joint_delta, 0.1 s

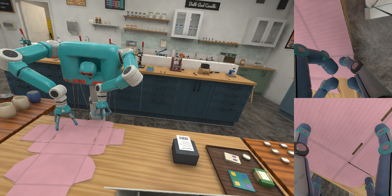R joints 82 27 -103 99 -101 57 10, 370 -62 843, -1 5 -100, -15 -99 -5, 126, tips 0 -73 123, 72 0 123, 0 73 123, -72 0 123. L joints 77 31 -114 130 -140 76 -19, 275 142 837, 27 5 -96, -81 -53 -26, 6, tips 0 0 123, 19 0 91, 0 -19 91, -19 0 91. Torso joints 517. Base. Camera 1075 429 1387, -91 2 -41, -2 100 9

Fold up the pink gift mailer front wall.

R493475513444517511543500t500500500i500500500m500500500r501500501 L504465469508468520468501t500500500i500500500m500500500r500500500 B500500500
